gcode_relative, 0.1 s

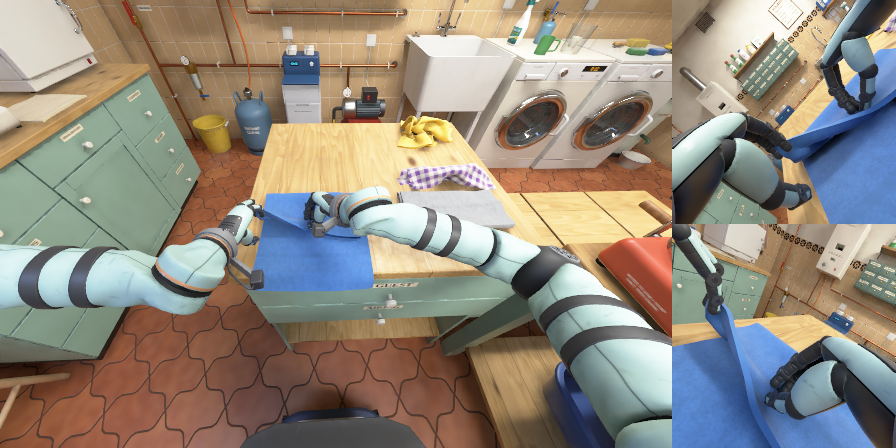R 573 34 840, 9 43 -90, 94 27 23, 5, tips 14 31 104, 18 49 105, 4 48 105. L 532 144 869, 50 -7 -86, -85 12 -50, 41, tips 12 -14 104, 18 -67 106, 4 -68 106. Base. Head -3 34. Camera 221 -4 1242, 64 -4 -77, -5 -100 1

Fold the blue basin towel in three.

T1 G91 G1 X0.0 Y0.0 Z0.0 A0.0 B0.0 C0.0 S6.9
T2 G91 G1 X-1.9 Y2.5 Z2.4 A-0.1 B0.8 C-0.4 S45.9
T2 M100 (thumb) -0.1 1.9 0.0
T2 M100 (index) 0.1 -1.8 -0.9
T2 M100 (middle) 0.1 -1.1 -1.0
